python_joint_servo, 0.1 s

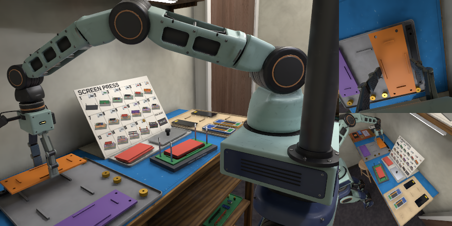R joints -40 64 -20 54 20 64 114, 603 337 80, 1 0 -100, 100 -4 1, 95. Torso joints 430. Base. Camera -135 634 430, 60 -75 -28, -79 -61 -5
arm.servo_j([-0.690, 1.116, -0.352, 0.950, 0.346, 1.121, 1.986])
arm.gripper.move(0.095)
torso.move(0.430)
base.move(0.000, 0.000, 0.000)

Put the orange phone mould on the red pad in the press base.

arm.servo_j([-0.698, 0.983, -0.367, 1.087, 0.333, 1.122, 1.963])
arm.gripper.move(0.080)
